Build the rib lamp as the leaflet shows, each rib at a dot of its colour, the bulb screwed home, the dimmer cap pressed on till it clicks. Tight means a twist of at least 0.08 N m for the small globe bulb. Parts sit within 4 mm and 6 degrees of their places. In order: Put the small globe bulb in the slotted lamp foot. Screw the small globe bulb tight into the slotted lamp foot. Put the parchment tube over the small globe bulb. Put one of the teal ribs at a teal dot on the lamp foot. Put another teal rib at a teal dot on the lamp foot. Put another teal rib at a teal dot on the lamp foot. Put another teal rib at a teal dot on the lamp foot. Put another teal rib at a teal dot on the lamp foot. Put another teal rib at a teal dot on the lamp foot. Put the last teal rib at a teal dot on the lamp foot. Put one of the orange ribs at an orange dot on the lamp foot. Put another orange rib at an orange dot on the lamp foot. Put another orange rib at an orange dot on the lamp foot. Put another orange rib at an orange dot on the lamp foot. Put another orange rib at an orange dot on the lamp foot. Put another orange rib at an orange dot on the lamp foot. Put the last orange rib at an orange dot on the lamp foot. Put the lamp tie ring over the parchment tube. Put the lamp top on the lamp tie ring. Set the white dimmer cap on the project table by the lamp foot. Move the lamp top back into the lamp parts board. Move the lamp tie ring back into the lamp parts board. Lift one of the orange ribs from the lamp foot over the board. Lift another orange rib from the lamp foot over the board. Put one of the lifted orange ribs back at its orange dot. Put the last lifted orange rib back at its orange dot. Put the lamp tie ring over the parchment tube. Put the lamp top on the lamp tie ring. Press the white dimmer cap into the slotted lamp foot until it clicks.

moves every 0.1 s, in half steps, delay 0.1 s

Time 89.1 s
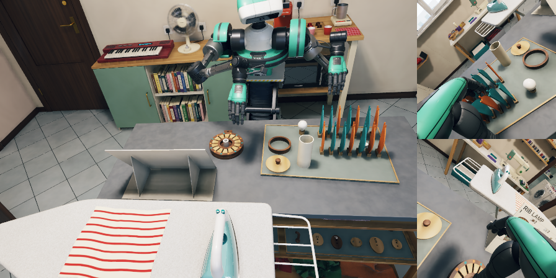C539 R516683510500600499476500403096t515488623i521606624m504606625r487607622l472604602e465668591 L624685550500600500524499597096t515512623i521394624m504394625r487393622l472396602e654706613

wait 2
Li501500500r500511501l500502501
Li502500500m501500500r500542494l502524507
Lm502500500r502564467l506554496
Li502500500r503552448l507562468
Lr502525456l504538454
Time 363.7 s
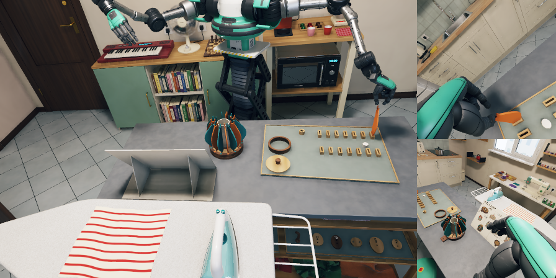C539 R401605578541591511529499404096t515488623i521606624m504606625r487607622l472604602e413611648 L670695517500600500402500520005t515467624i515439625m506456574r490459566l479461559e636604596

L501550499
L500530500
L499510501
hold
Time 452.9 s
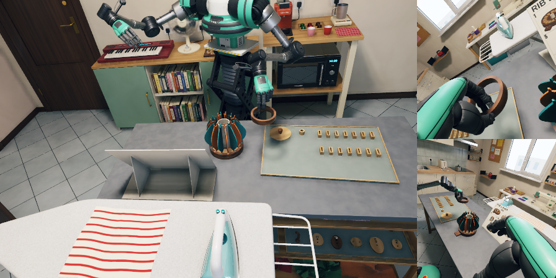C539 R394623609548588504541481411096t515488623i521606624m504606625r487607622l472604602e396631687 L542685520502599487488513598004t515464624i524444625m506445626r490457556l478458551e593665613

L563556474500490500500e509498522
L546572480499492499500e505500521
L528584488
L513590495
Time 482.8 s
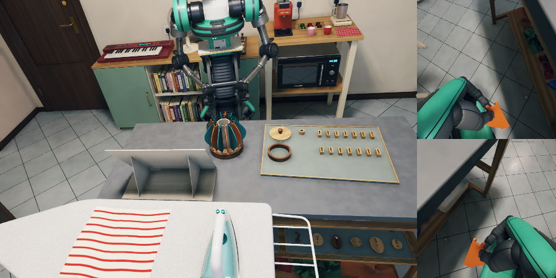C539 R472773611545585473412547503000t516540623i516554624m507545563r490543556l478541551e429697693 L525771610453585474414450490000t516459624i517446625m506455563r490457556l478458551e573694685

R500542500e497546500 L501542501e504546498
R500544500e497546500 L499544501e503546497
R500544500e499546499 L500544500e501546499
R500542500e497544500 L500542500e501546499
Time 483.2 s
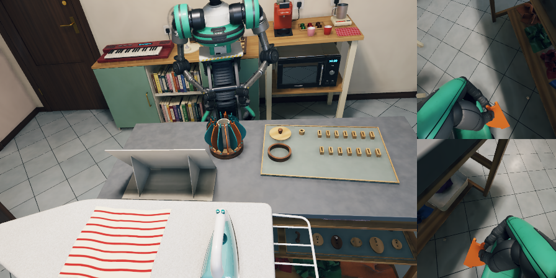C539 R472782611545585473412547503000t516540623i516554624m507545563r490543556l478541551e429706693 L525781611453585474414450490000t516459624i517446625m506455563r490457556l478458551e573704685

R499542501e497544500 L501542501e503546497
R499542501e497544500 L500542500e503546497
R500544503e499544499 L499544501e503546497
R501542501e499544499 L499542501e503546497
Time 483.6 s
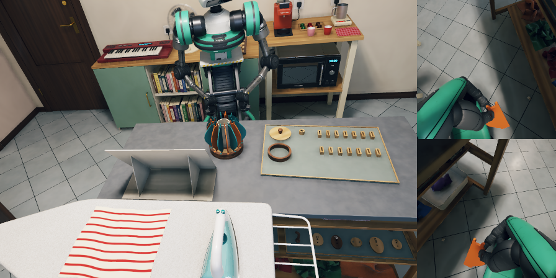C539 R472791611545585473412547503000t516540623i516554624m507545563r490543556l478541551e428715693 L525790611453585474414450490000t516459624i517446625m506455563r490457556l478458551e574713685

R500542500e499544499 L501542501e503546497
R500540500e497544497 L500540500501500501500e503546497
R500544500e497544497 L500544500e503546497
R501546501e499546499 L500546500e503546497
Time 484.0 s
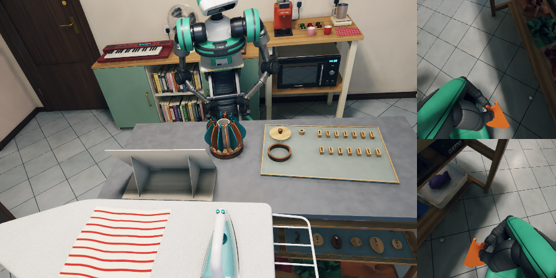C539 R472798611545585473412547503000t516540623i516554624m507545563r490543556l478541551e428722692 L524797611453585475414449490000t516459624i517446625m506455563r490457556l478458551e575720685

R500544503e499546499 L501544501e503548497
R499542501501500501500e499546499 L500542503e504548498
R500542500e497546497 L500542503e503548497
R500546500e497546497 L500546500e503548497
